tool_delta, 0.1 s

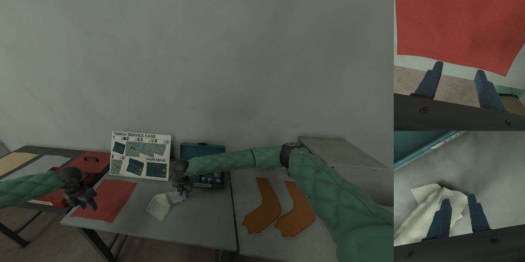R -72 692 479, 0 100 0, 94 0 -33, 26. L -524 642 376, 0 100 0, 99 0 -13, 50. Camera 716, 0 49 87, 100 0 0

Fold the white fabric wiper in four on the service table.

R500501504 L500500500
